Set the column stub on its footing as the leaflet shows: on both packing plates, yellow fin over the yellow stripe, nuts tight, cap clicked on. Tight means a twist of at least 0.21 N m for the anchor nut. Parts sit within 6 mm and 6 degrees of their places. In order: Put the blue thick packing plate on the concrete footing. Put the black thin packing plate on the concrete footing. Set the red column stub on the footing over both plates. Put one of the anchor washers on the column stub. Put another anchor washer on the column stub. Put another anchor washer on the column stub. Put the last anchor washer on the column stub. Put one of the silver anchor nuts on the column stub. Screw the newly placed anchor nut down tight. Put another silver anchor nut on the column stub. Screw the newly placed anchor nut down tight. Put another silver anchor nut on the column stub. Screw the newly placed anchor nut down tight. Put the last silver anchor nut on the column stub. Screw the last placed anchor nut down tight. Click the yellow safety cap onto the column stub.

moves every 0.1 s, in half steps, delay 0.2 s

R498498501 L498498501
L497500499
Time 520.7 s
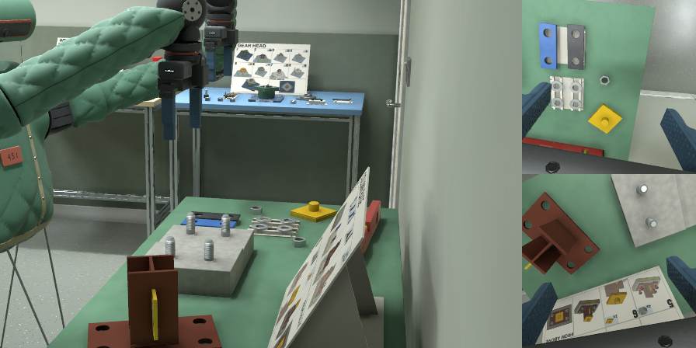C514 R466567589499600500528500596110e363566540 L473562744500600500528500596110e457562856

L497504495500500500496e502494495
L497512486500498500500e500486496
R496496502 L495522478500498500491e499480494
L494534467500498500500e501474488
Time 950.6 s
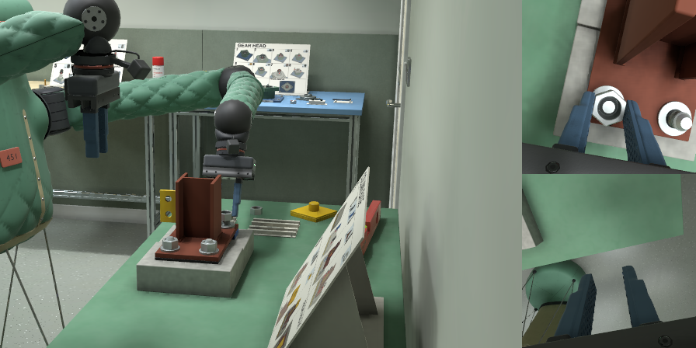C514 R434569555501600500486500401028e319561531 L482627655493593463402499518029e480573802

L500500504500540500500
L500500504501540497500
L500500504501540497500
L500500504500540500500
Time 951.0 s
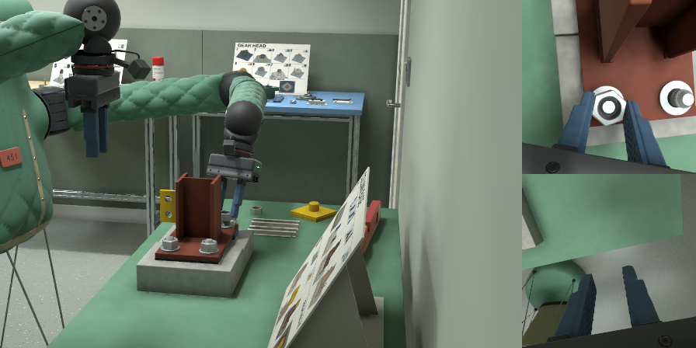C514 R434569555501600500486500401028e319561531 L482627655482593467411499546029e481576800

L500500504500540500500
L500500504500540500500
L500500504500540500500
L502500504500540500500
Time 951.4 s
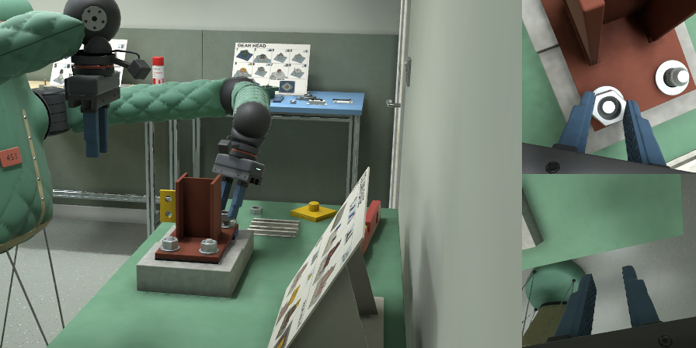C514 R434569555501600500486500401028e319561531 L482627655473593474429499570029e482580796

L502500504499540498500
L502500504499540498500e503510462
L502500504500540500500
L502500504500540500500
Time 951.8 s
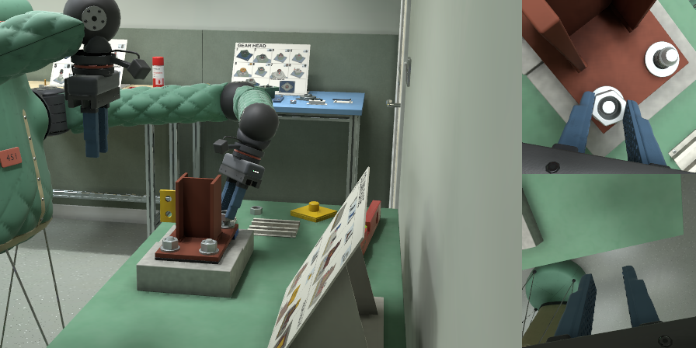C514 R434569555501600500486500401028e319561531 L481627655466593484455499590029e483582790

L502500504499538498500
L502500504499524498500
hold
hold
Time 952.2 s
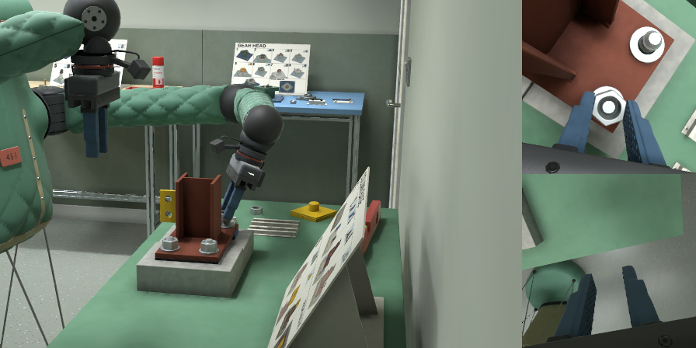C514 R434569555501600500486500401028e319561531 L481627655463592493480499598029e483583785

L499498503500500500500
hold
hold
hold
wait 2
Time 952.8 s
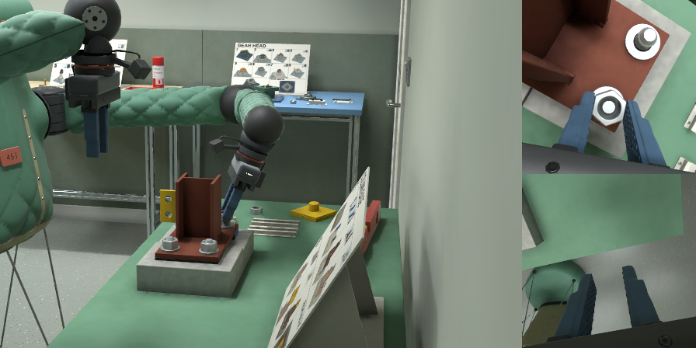C514 R434569555501600500486500401028e319561531 L481627655462592495484499599029e483583784

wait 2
L499496503500500500515
L498496501500500500513
hold
L497496504
hold
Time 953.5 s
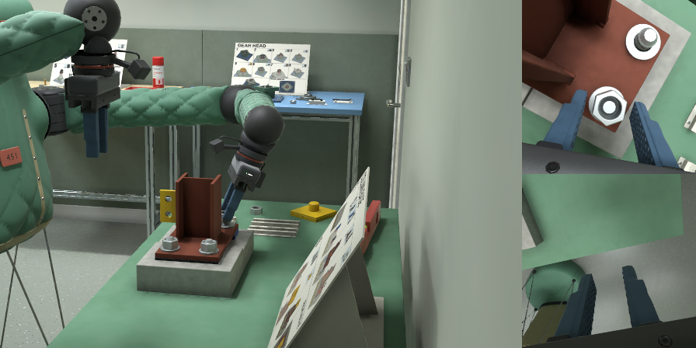C514 R434569555501600500486500401028e319561531 L481627655462592495484499599044e483583784

L499498503499490498500
L502500504499474498500
L502500504499462498500
L502498504499460498500
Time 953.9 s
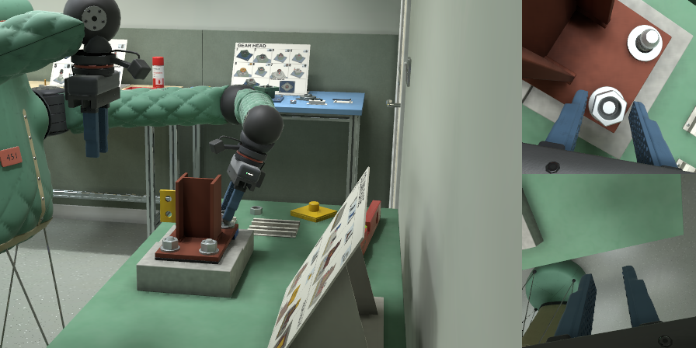C514 R434569555501600500486500401028e319561531 L481627655463593493478499598042e483583785

L498496501500460500500
L498496501500460500500
L498498501500460500500
L499496503498460501500e498492514
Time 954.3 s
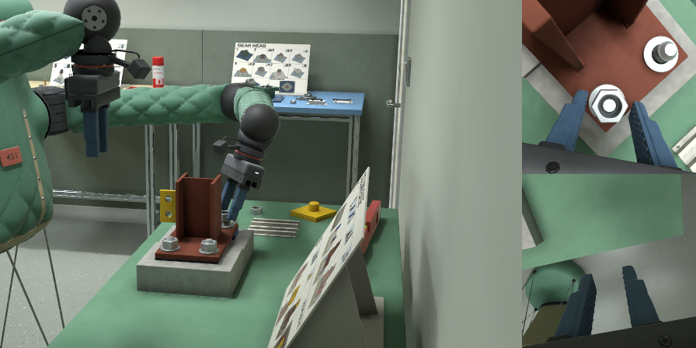C514 R434569555501600500486500401028e319561531 L482627655467593482450499587042e483583791

L499496503497460499500
L499496503499460498500
L498498501500462500500
L499496503500462500500
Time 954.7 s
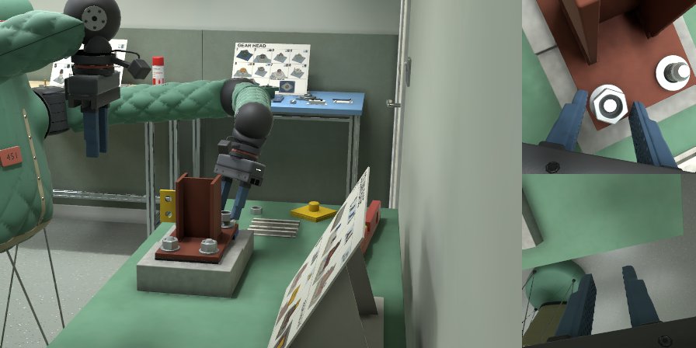C514 R434569555501600500486500401028e319561531 L482627655474593473427500568042e482580796

L499496503500460500500
L499496503500460500500
L497498504500460500500
L497496504499460498500
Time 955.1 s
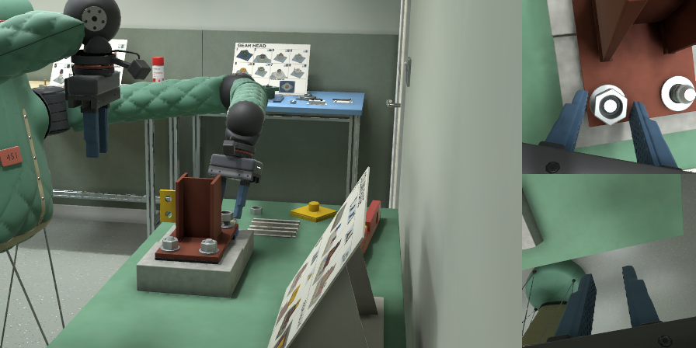C514 R434569555501600500486500401028e319561531 L482627655483593467410499544042e481577800

L499496503499462498500
L499498503500460500500e498482496
L499498503500460500500
L499494503499460498500
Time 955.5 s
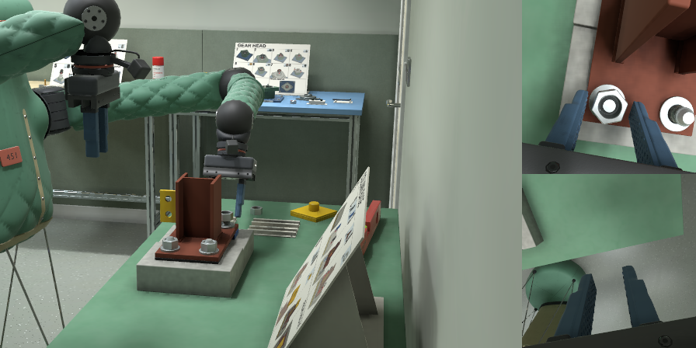C514 R434569555501600500486500401028e319561531 L482627655494593464401500516042e480574802

L499496503500460500500
L499496503500460500500
L498498501500460500500
L498498501499460498500
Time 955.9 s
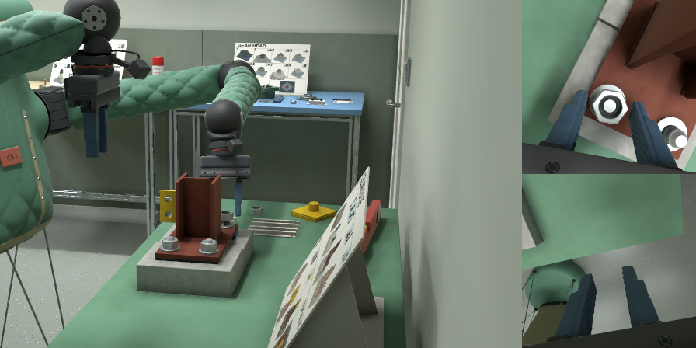C514 R434569555501600500486500401028e319561531 L483627656505593463401500486042e480569802

L496496502499462498500e500482478
L497496504500462500500
L499496503500460500500
L499498503500460500500
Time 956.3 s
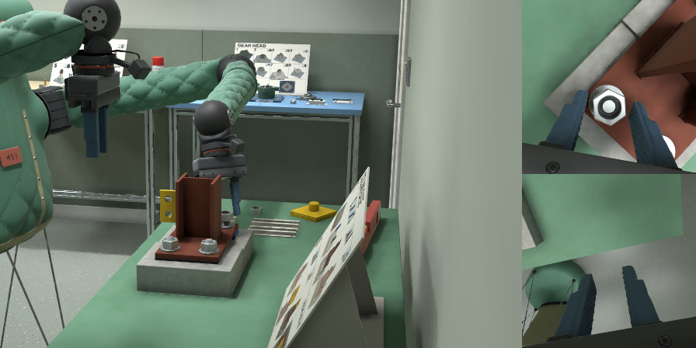C514 R434569555501600500486500401028e319561531 L483627656516593466410500457042e479564800

L499496503500470500500
hold
hold
L499498503499500498496
